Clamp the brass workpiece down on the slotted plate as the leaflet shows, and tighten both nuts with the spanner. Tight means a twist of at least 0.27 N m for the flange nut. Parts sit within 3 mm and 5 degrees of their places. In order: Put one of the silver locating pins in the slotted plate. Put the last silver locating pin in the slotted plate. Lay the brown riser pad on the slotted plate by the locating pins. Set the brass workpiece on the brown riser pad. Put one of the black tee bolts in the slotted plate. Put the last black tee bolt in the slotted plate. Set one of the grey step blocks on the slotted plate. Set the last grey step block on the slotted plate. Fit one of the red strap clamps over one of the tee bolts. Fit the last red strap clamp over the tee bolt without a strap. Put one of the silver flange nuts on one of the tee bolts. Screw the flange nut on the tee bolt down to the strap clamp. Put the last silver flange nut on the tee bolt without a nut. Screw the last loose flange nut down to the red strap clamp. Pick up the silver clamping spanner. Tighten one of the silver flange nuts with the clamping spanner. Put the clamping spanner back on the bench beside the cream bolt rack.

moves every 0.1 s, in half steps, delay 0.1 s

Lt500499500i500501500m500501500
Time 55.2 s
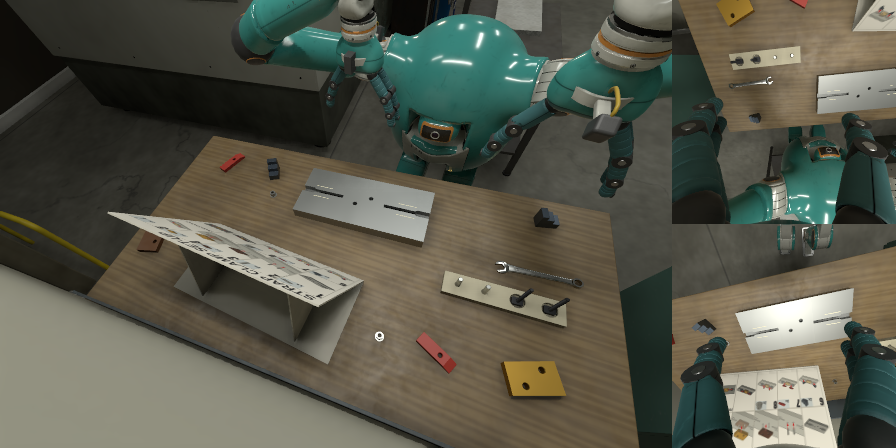C557 R504602387500600500588500453126t500425646i512574647m488574647e448579422 L564581323500600500412500547126t500575645i512426647m488426647e627559344

R489506507500504500500e492498517 L500490500500502500500t500491500i500509500m500509500e497490507
R474514520500512500500e479496545 L500476497500504500500t500488500i500512500m500512500e489476520
R451522532500522500500e469492580 L494492495500516500500t500489500i500511500m500511500e493484512
R433528541500532500500e462500601 L488534490500532500500t500492500i500511500m500511500e503508493
R422532545500538500500e461516605 L486572486500546500500t500493500i500511500m500511500e512528479
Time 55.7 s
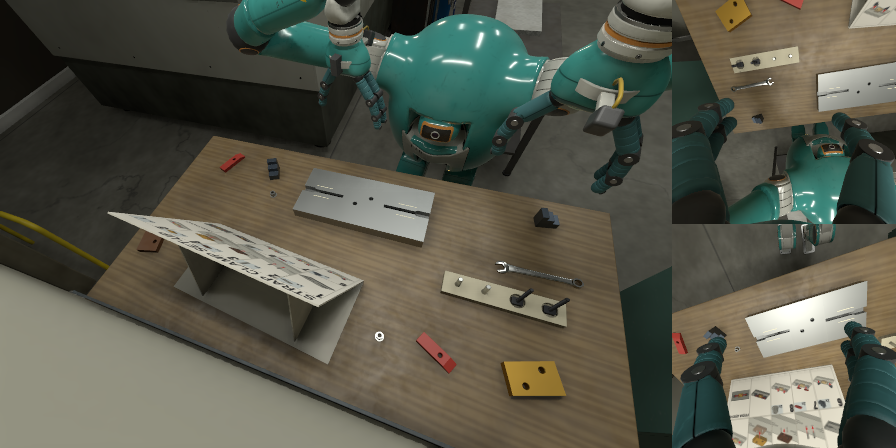C557 R496605392500600500582500442126t500425646i512574647m488574647e444578431 L564580322500600500416500555107t500562646i512439647m488439647e625556346

R419538545500542500500e467528604 L484592485500554500500t500494500i500511500m500511500e514538473
R413540548500544500500e473532609 L483598483500560500500t500494500i500511500m500511500e511540470
R407540551500544500500 L482600481499560502500t500494500i500511500m500511500e508538471
R405542554500542500500 L487600481499560502500t500493500i500511500m500511500
R408544554502542501500 L491598482500560500500t500492500i500511500m500511500
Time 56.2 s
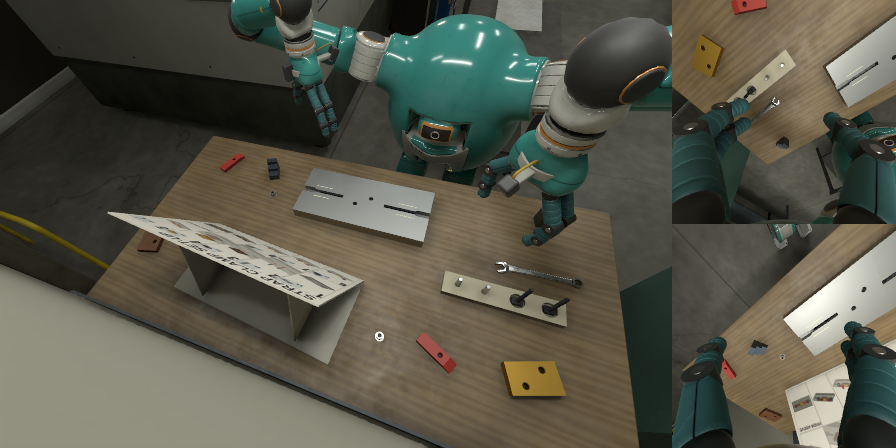C557 R473616405500600500553499415126t500425646i512574647m488574647e436585461 L559605317500600500455500589080t500553646i512456647m488456647e628565339

R418538547502538501500 L491596482500560500500t500491500i500512500m500512500
R433530541502532501500 L488598480500560500500t500491500i500512500m500512500
R448522532500526500500 L486594479500558500500t500491500i500512500m500512500e496536479
R460518524499520502500 L488588480502556501500t500490500i500512500m500512500e494532482
R474512513499512502500 L490576484502546501500t500488500i500506500m500506500
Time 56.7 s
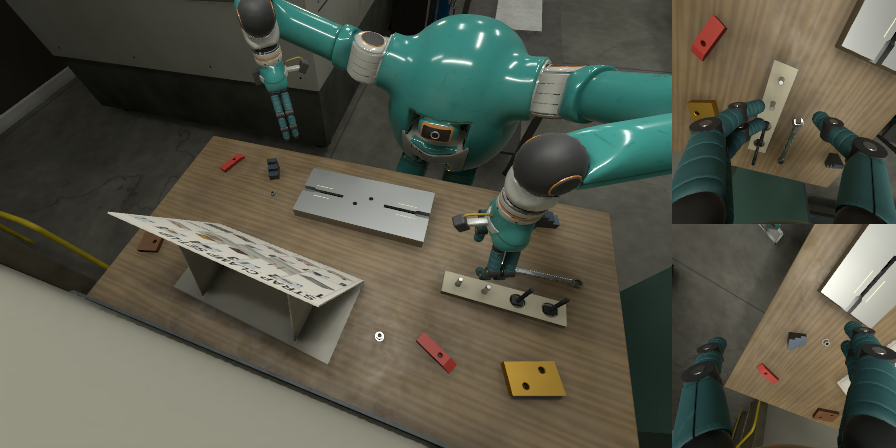C557 R454624417501600500525500403126t500425646i512574647m488574647e439590485 L556631312500600500509500600050t500540646i512473647m488473647e628576332

R491504505502506501500 L492564491499536502500t500488500i500505500m500505500
L494546495499524502500t500487499
L496536499500512500500t500495499i500506499m500506499
R500500500 L497522500500504500500t500487495i500512496m500512496
Lt500496499i500503499m500503499
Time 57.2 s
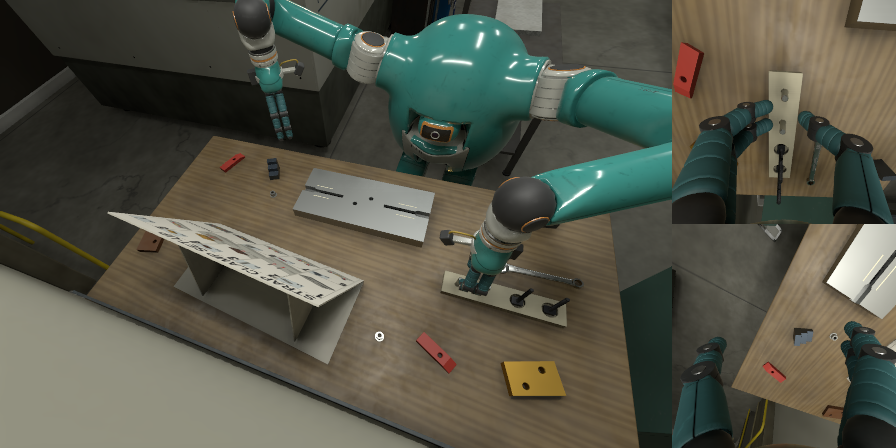C557 R452625418500600500521500402126t500425646i512574647m488574647e440590488 L554645310500600500533500594026t500524645i512481647m488481647e627583329

L500500500t500490497i500505498m500505498
Lt500503502i500494502m500494502
L500500500
L500508500
L497522500t500502501
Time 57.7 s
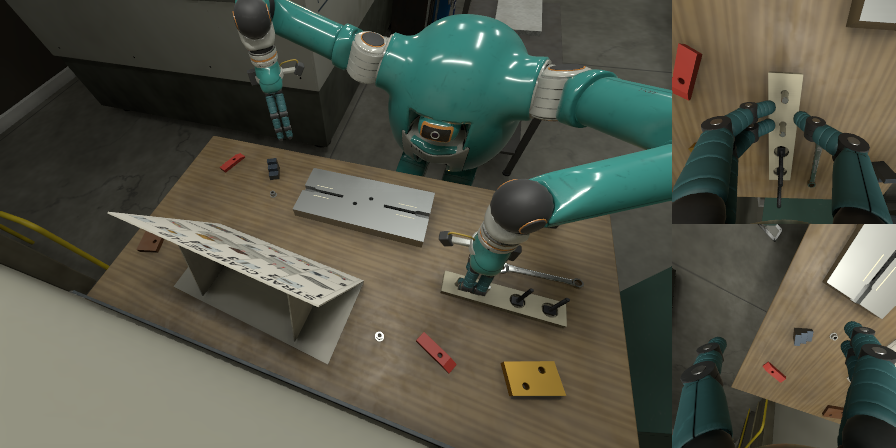C557 R452625418500600500521500402126t500425646i512574647m488574647e440590488 L554646310500600500533500594021t500520645i512482646m488482646e627583328

L496532502
L497532500i500499500m500499500
L498528499
L498522499
L500514500
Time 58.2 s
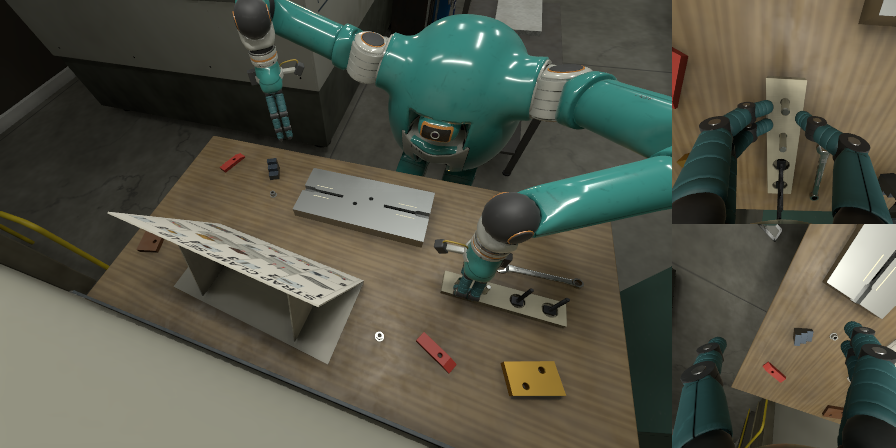C557 R452625418500600500521500402126t500425646i512574647m488574647e440590488 L553654310500600500533500594024t500521645i512480647m488480647e626586327

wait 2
Li500501500m500501500
Lt500495500i500505500m500505500
hold
Lt500495500i500505500m500505500
Lt500495500i500505500m500505500
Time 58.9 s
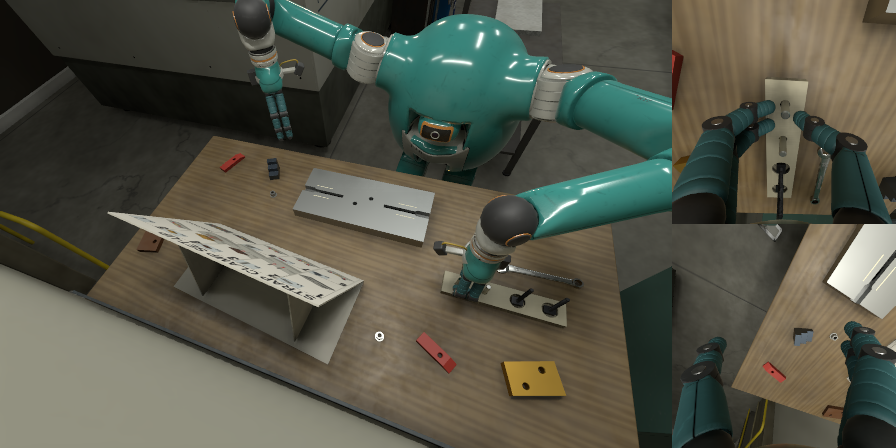C557 R452625418500600500521500402126t500425646i512574647m488574647e440590488 L553655310500600500533500594018t500518645i512483647m488483647e626587327

Lt500495500i500505500m500505500
Lt500495500i500505500m500505500
Lt500495500i500505500m500505500
Lt500495500i500505500m500505500
Lt500501500i500501500m500505500
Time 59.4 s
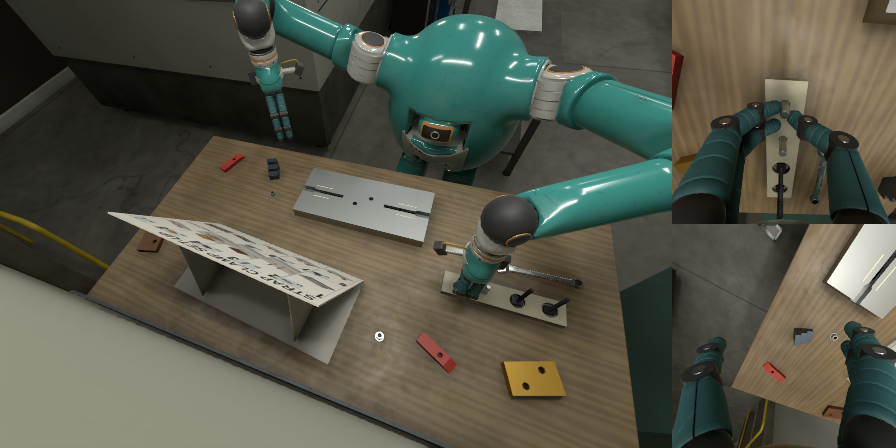C557 R452625418500600500521500402126t500425646i512574647m488574647e440590488 L553655310500600500533500594005t500511646i512489647m488490647e626587327

Lt500498499i500504498m500501499
Lt500495497i500505497m500502498
hold
Lt500494498i500505498m500502499
hold
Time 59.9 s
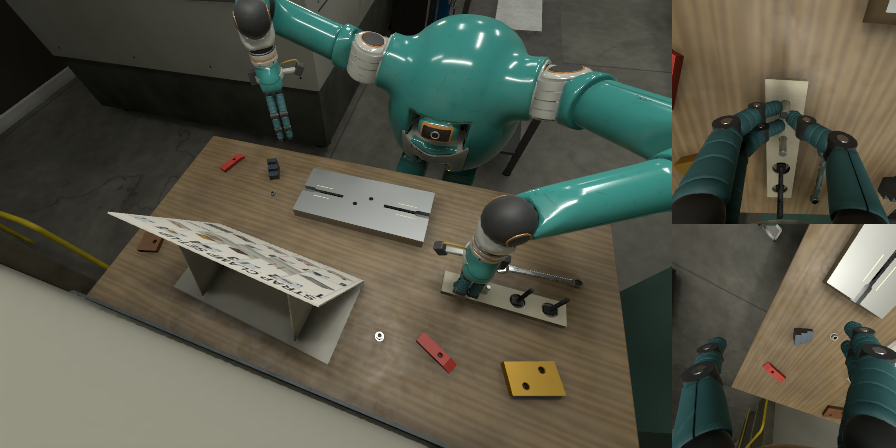C557 R452625418500600500521500402126t500425646i512574647m488574647e440590488 L553655310500600500533500594000t500510645i512490647m488495645e626587327

Lt500496499i500506498
hold
hold
L500486500e499488504
L501466498
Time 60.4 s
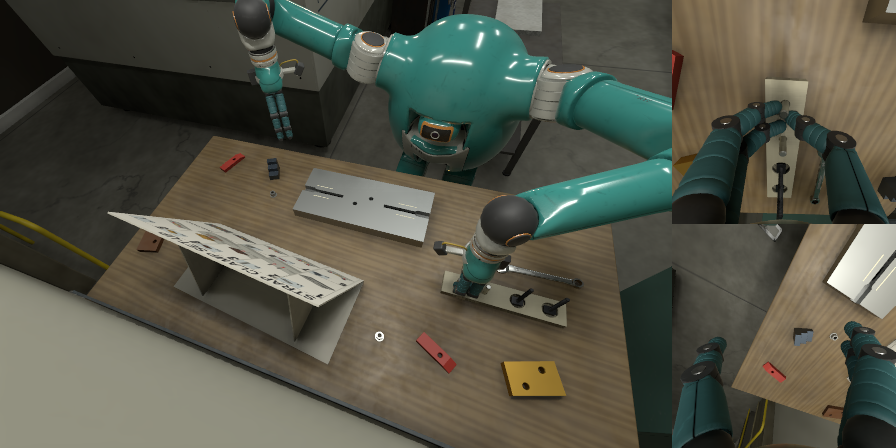C557 R452625418500600500521500402126t500425646i512574647m488574647e440590488 L553654310500600500533500594000t500509645i512490647m488496645e626587327

L491442508
L475426524
L452436546
L426466569e435472507
L412490583e421476508
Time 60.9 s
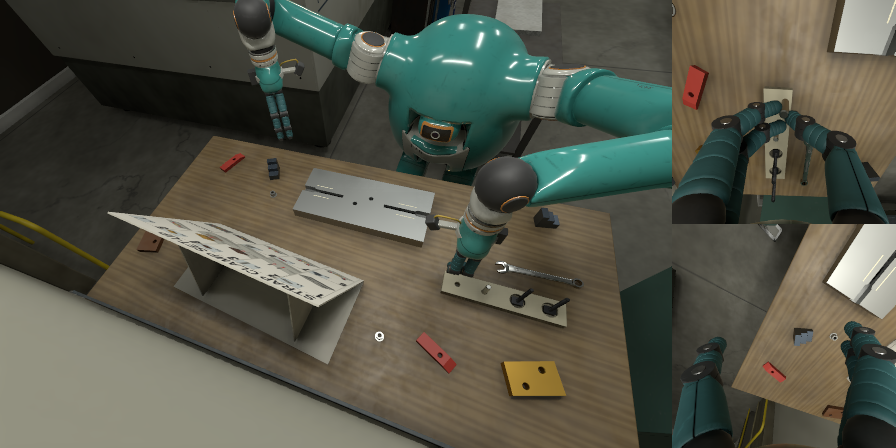C557 R452625418500600500521500402126t500425646i512574647m488574647e440590488 L546640317499600500533500594000t500509645i512490647m488496645e622580329

L413498589e417482510
L413500592e413486515
L411500590e408486521
L412504593e406490527
L410504595e405492534
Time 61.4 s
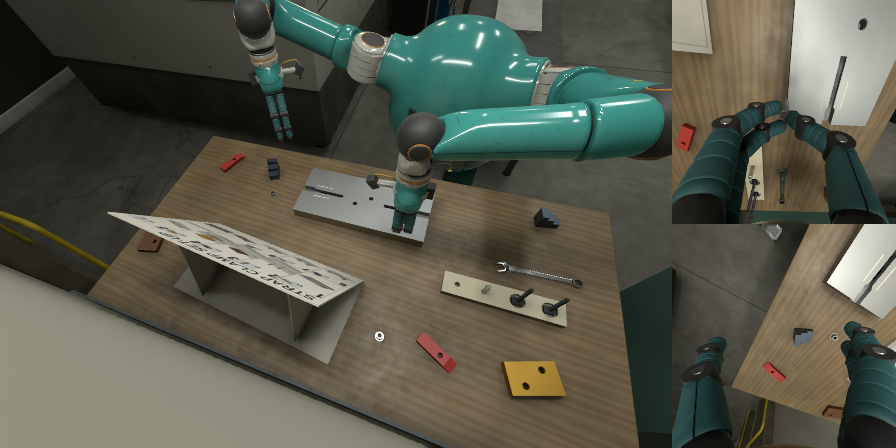C557 R452625418500600500521500402126t500425646i512574647m488574647e440590488 L522639341500600500533500594000t500509645i512490647m488496645e599575333

L417506590e409498537
L422502581e416500540
L436506564e431502537
L454514547
L470522530
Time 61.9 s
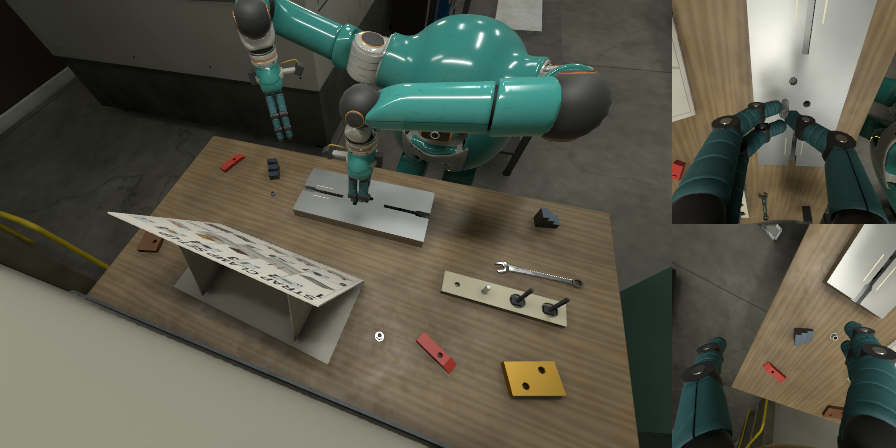C557 R452625418500600500521500402126t500425646i512574647m488574647e440590488 L502641363500600500533500594000t500509645i512490647m488496645e575575343

L484528513
L496522502
L500510500
hold
hold
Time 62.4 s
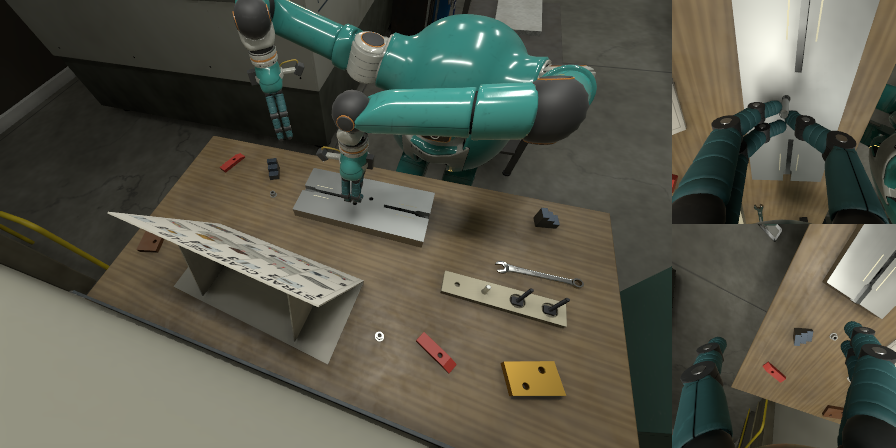C557 R452625418500600500521500402126t500425646i512574647m488574647e440590488 L499646366500600500533500594000t500509645i512490647m488496645e570577345

hold
L502502501499502502500
L502506501
L502508501497500503500
L502510504496500502500
L502510504
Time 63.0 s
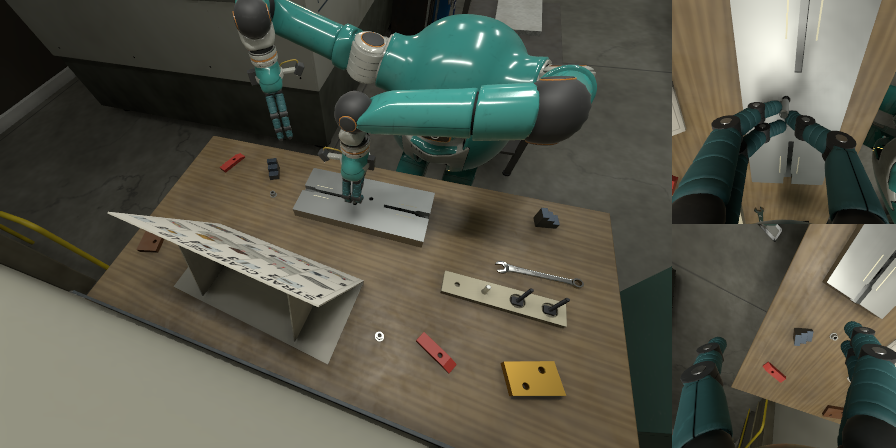C557 R452625418500600500521500402126t500425646i512574647m488574647e440590488 L499647366498600499534502594000t500509645i512490647m488496645e571577344

L500512503499500502500
L502512501497500503500
L502510501
L502508501
L500510500
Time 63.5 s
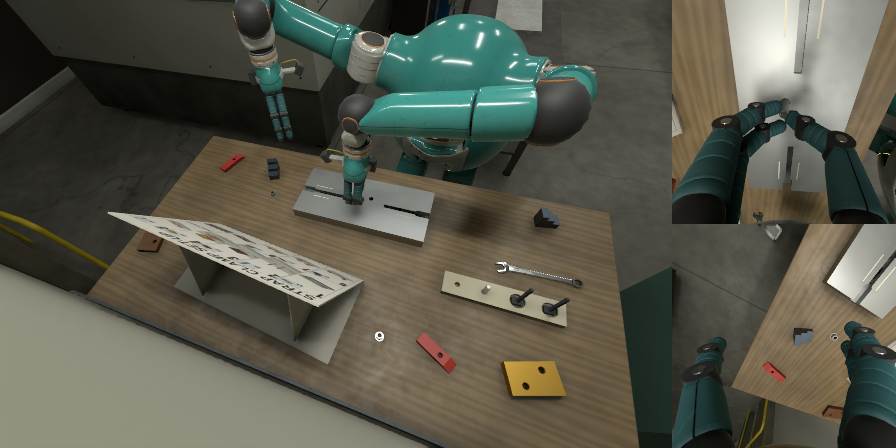C557 R452625418500600500521500402126t500425646i512574647m488574647e440590488 L500650366497600497534504594000t500509645i512490647m488496645e571577344

L500510500
L500510500
hold
hold
hold
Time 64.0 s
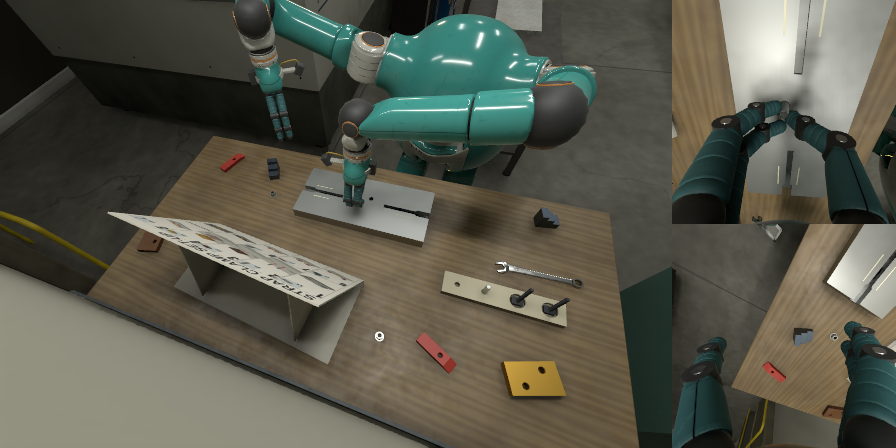C557 R452625418500600500521500402126t500425646i512574647m488574647e440590488 L500652366497600497534504594000t500509645i512490647m488496645e571579344

Lt500497499i500505498
Lt500499500i500501500
Lt500501500i500499500m500499500
Lt500502500i500498500m500497500
Lt500504499i500497499m500496500
Lt500505500i500496500m500494501
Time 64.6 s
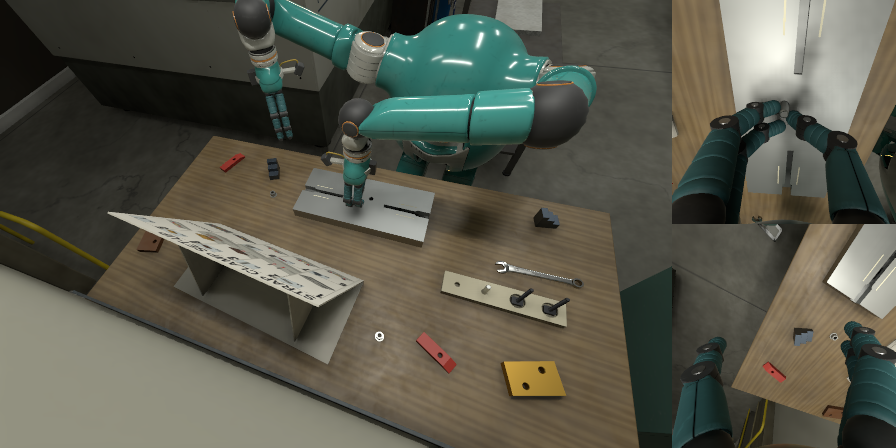C557 R452625418500600500521500402126t500425646i512574647m488574647e440590488 L500652366497600497534504594003t500511646i512488647m488494645e571579344

Lt500509500i500492500m500488501
Lm500489501
hold
Lt500502500m500495501
hold
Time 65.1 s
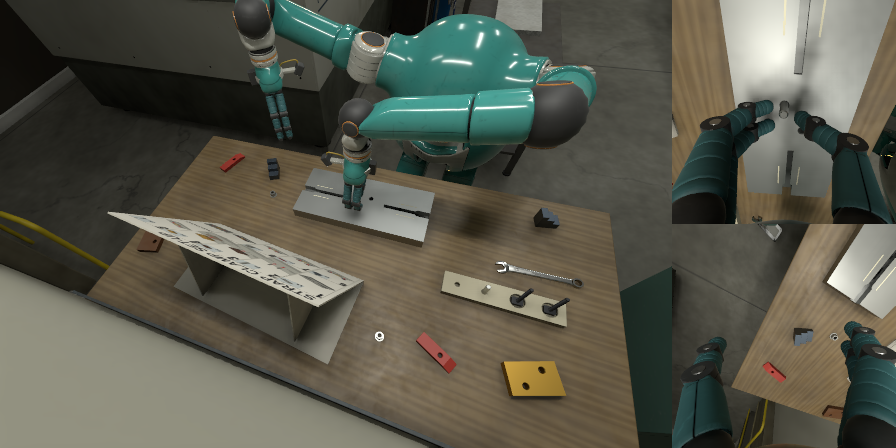C557 R452625418500600500521500402126t500425646i512574647m488574647e440590488 L500652366497600497534504594022t500520645i512480647m488482646e571579344

hold
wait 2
L502478501
L504454498
L513432487
L527424476e538464497
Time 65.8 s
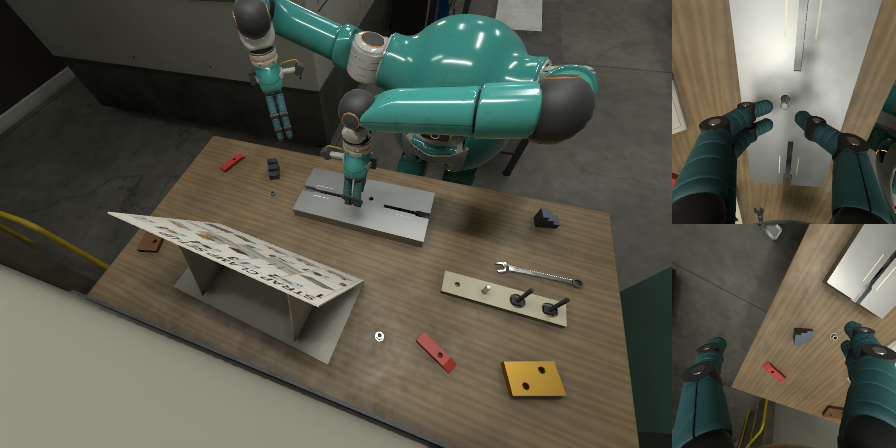C557 R452625418500600500521500402126t500425646i512574647m488574647e440590488 L500645366497600497534504594024t500521645i512480647m488480647e572577344

L555442454501500498500e565470480
L580470436e586486464
L590488424e595498459
L589494422501500498500e596502464
L586496423
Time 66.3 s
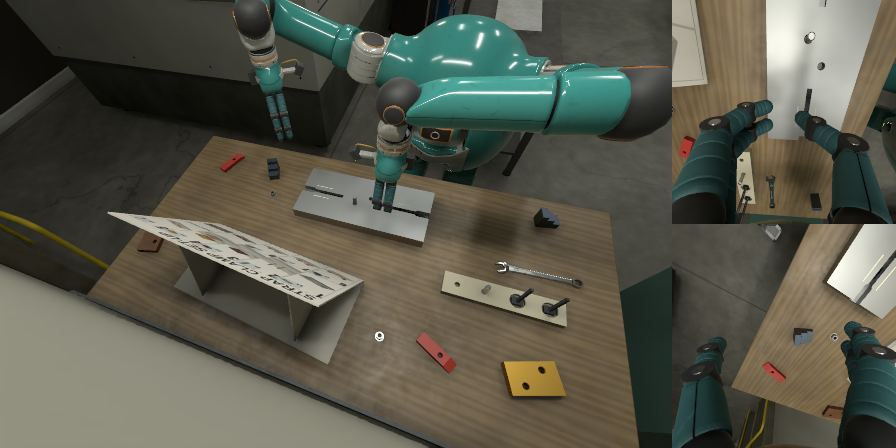C557 R452625418500600500521500402126t500425646i512574647m488574647e440590488 L518634351497600497534504594024t500521645i512480647m488480647e590571338

L583500420503500497500
L582504417
L582504417e581514489
L583502420
L583498423501500498500
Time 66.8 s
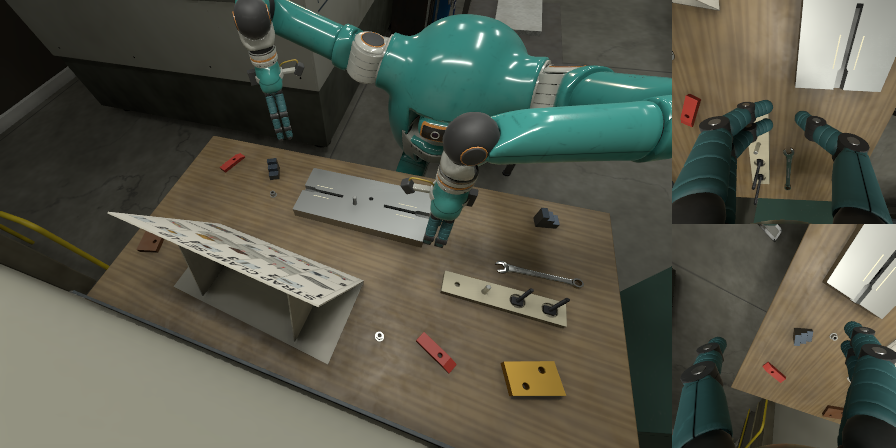C557 R452625418500600500521500402126t500425646i512574647m488574647e440590488 L541635329498600499534502594024t500521645i512480647m488480647e615575331

L587498421
L589502422500498497500e569518504
L578512432e556514507
L561524447501500498500e545516505
L538536469
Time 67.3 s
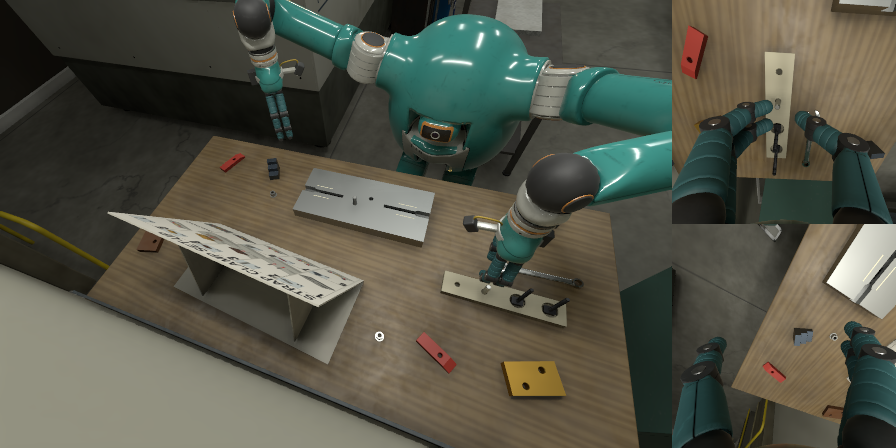C557 R452625418500600500521500402126t500425646i512574647m488574647e440590488 L563636309499600500533501594024t500521645i512480647m488480647e634580331

L517544488
L504542498
L500530497
L498516499
L500506500
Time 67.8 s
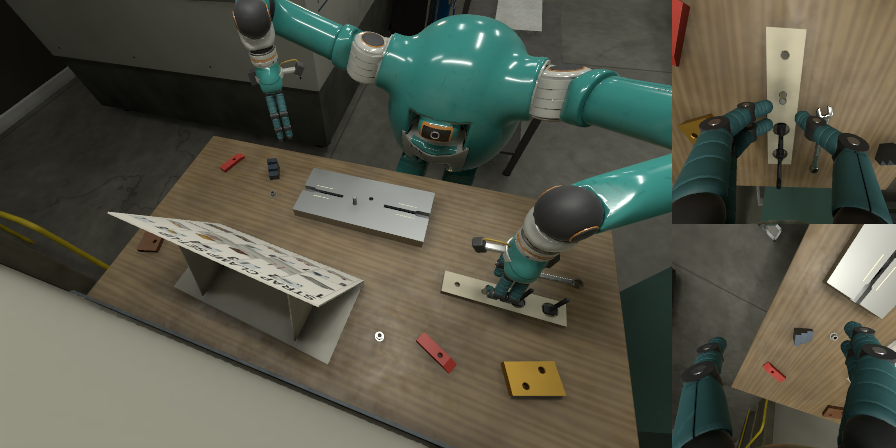C557 R452625418500600500521500402126t500425646i512574647m488574647e440590488 L567646306499600500534500594024t500521645i512480647m488480647e638584331

hold
L500500500
L500502500
L500514497
L499526494
L500532497
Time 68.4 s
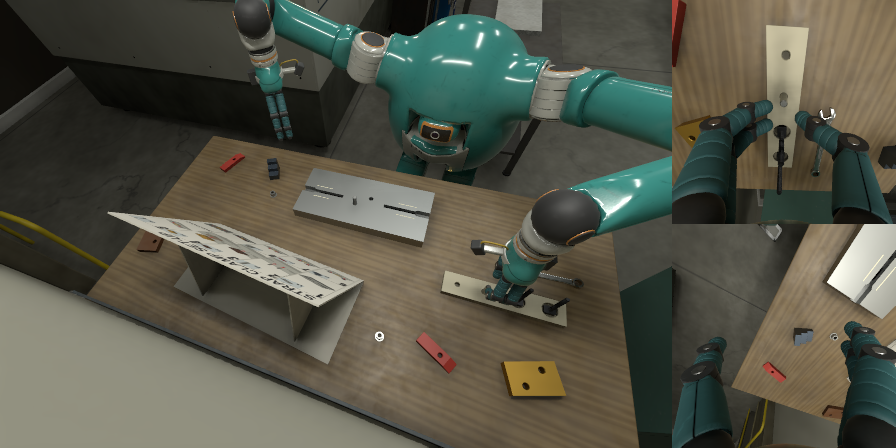C557 R452625418500600500521500402126t500425646i512574647m488574647e440590488 L567648306499600500533500594024t500521645i512480647m488480647e638585330

L498528499
L497524500
L499518502
L500510500
L500504500
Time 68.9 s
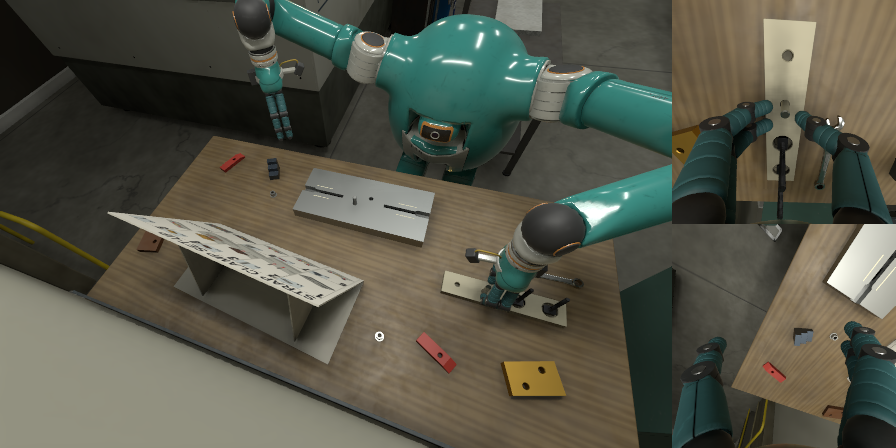C557 R452625418500600500521500402126t500425646i512574647m488574647e440590488 L566655306499600500534500594024t500521645i512480647m488480647e637587329

hold
L500500500t500496500i500505500m500504500
Lt500495500i500506500m500505500
Lt500495500i500506500m500505500
Lt500495500i500506500m500505500
Lt500495500i500506500m500505500
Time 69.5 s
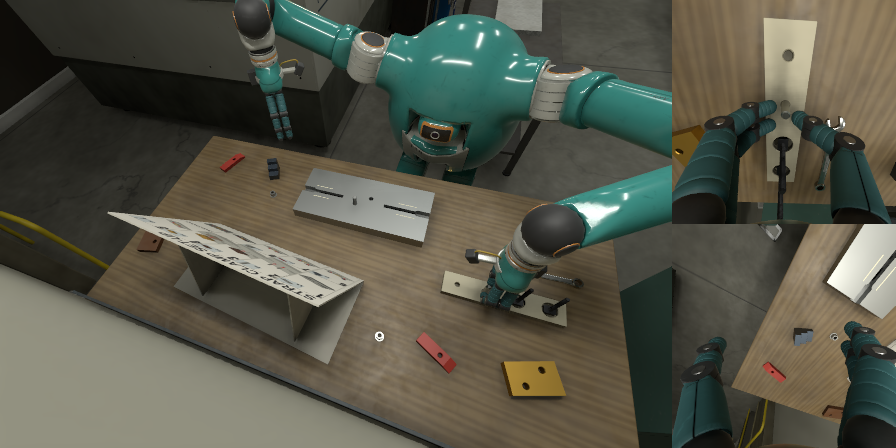C557 R452625418500600500521500402126t500425646i512574647m488574647e440590488 L566655306499600500534500594015t500516645i512485647m488484647e637588329

Lt500495500i500506499m500505500
Lt500495500i500506499m500505500
Lt500499500i500501500m500505500
Lt500501500m500505500
Lt500498499i500503499m500501499
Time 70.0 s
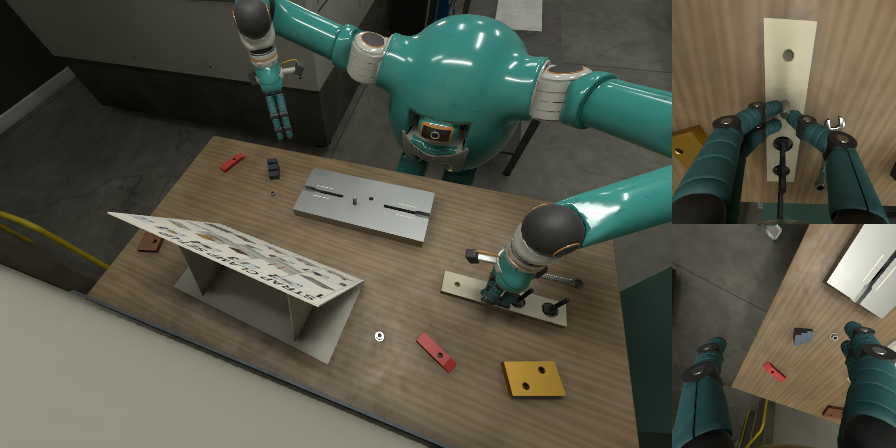C557 R452625418500600500521500402126t500425646i512574647m488574647e440590488 L566655306499600500534500594004t500511646i512490647m488491647e637588329

Lt500494498i500505498m500502499
Lt500493498m500502499
Li500505498
L500496500i500506497m500501499
L500476500
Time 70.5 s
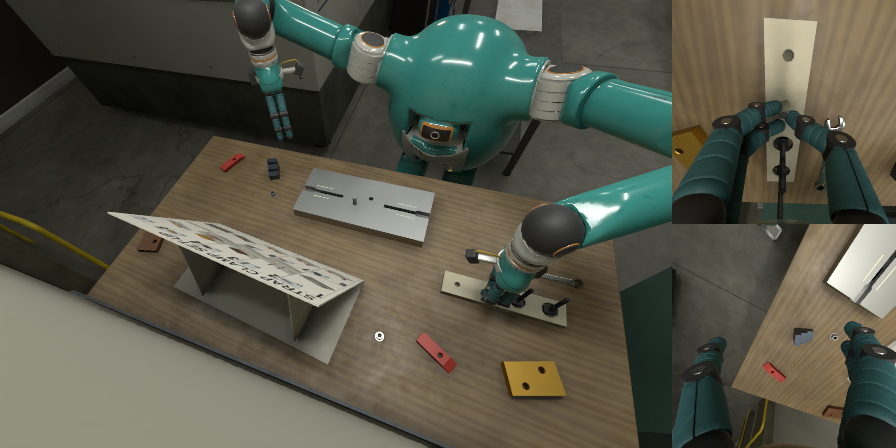C557 R452625418500600500521500402126t500425646i512574647m488574647e440590488 L566655306499600500533500594000t500509645i512490647m488495646e637588329

L498450499i500507497e498476509
L500420500
L498404509
L479408529
L456428552
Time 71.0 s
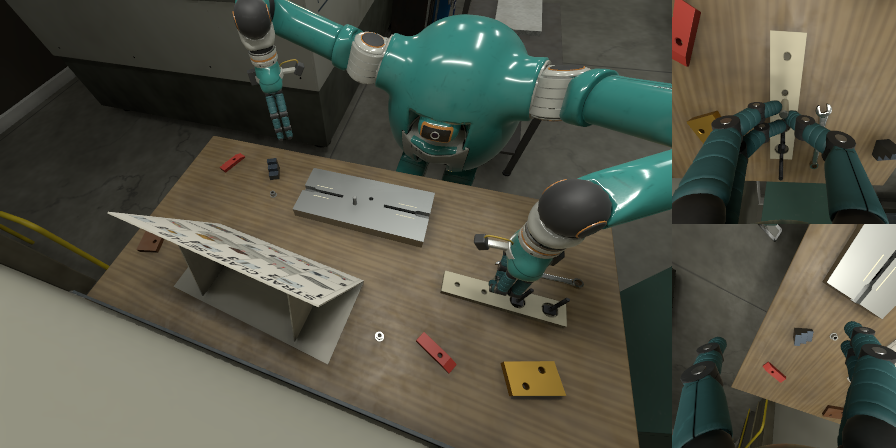C557 R452625418500600500521500402126t500425646i512574647m488574647e440590488 L566639306499600500533500594000t500509645i512490647m488495645e637582331

L435462574e452468502
L425490589e443472500
L419502597e433476500
L416502597e423478502
L417502593e417478507
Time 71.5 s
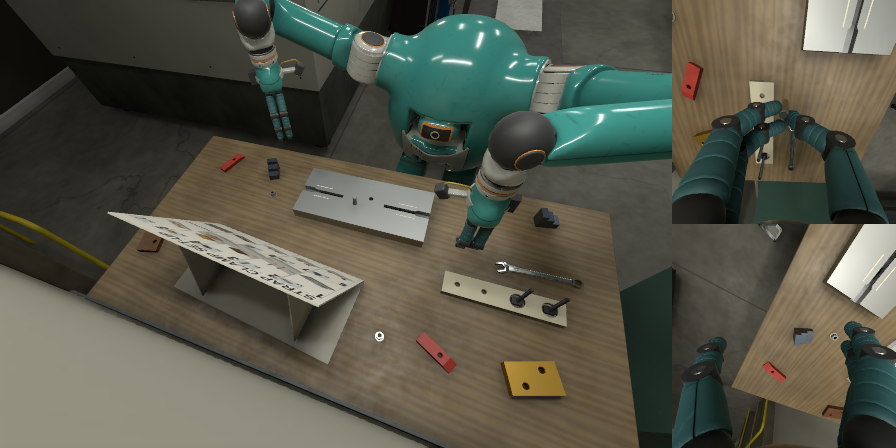C557 R452625418500600500521500402126t500425646i512574647m488574647e440590488 L549630326500600500534500594000t500509645i512490647m488495645e624574332

L417500590e413480512
L419498587e412482516
L421496588e411482523
L421496588e411482531
L422502586
